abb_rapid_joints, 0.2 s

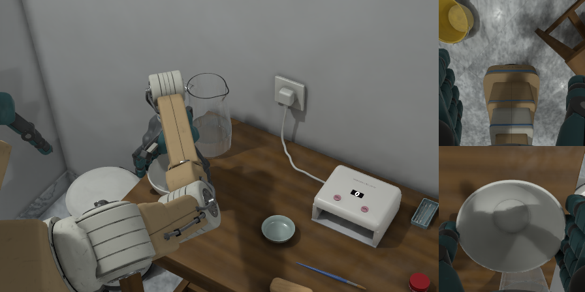R joints 37 28 67 -153 103 135, 600 -401 87, 0 0 -100, 71 71 0, 145, tips 0 -88 181, 43 82 184, 14 82 184, -14 82 184, -43 82 184. L joints 63 -9 59 4 -117 116, 620 -9 229, -1 0 -100, 0 -100 0, 156, tips 0 97 180, 43 -93 183, 14 -93 183, -14 -93 183, -43 -93 183. Torso joints 497. Camera -649 -286 1388, 70 -13 -70, -22 -98 -4
T_ROB_R: MoveAbsJ [37.3,28.4,66.6,-153.4,103.3,134.9], vmax, fine, tool0;
T_ROB_R: g_MoveTo 144.6;
T_ROB_R: Set_thumb [0.0,-88.1,180.9];
T_ROB_R: Set_index [42.7,82.3,183.8];
T_ROB_R: Set_middle [14.2,82.3,183.8];
T_ROB_R: Set_ring [-14.2,82.4,183.8];
T_ROB_R: Set_little [-42.7,82.3,183.9];
T_ROB_L: MoveAbsJ [62.9,-9.3,59.4,4.3,-116.9,115.6], vmax, fine, tool0;
T_ROB_L: g_MoveTo 156.4;
T_ROB_L: Set_thumb [0.0,96.6,180.2];
T_ROB_L: Set_index [42.7,-93.4,183.4];
T_ROB_L: Set_middle [14.2,-93.4,183.4];
T_ROB_L: Set_ring [-14.2,-93.4,183.4];
T_ROB_L: Set_little [-42.7,-93.4,183.4];
Set_torso [497.2];

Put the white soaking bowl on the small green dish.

T_ROB_R: MoveAbsJ [35.4,30.9,70.1,-150.8,105.3,135.3], vmax, fine, tool0;
T_ROB_R: g_MoveTo 129.5;
T_ROB_R: Set_thumb [0.0,-74.0,184.9];
T_ROB_R: Set_index [42.7,76.0,185.3];
T_ROB_R: Set_middle [14.2,75.4,185.5];
T_ROB_R: Set_ring [-14.2,75.4,185.5];
T_ROB_R: Set_little [-42.7,76.1,185.5];
